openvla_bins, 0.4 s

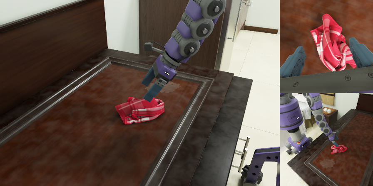R 26 -13 894, -56 71 42, -6 -54 84, 94. Base. Camera 1081, -1 -84 -54

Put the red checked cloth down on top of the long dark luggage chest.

136 89 102 128 129 128 255 128 128 128
